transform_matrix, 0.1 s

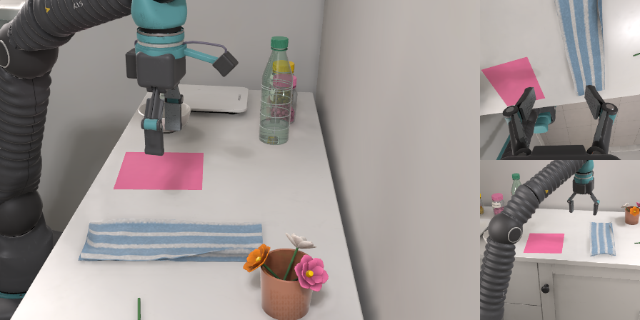R 460 -303 132, 0 0 -100, -13 -99 0, 80. Camera 595 -1049 460, -3 90 -43, 100 5 3
matrix: 0.991 -0.133 0.004 0.460 -0.133 -0.991 0.003 -0.303 0.004 -0.003 -1.000 0.132; gripper: 0.080

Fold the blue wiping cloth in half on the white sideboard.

done
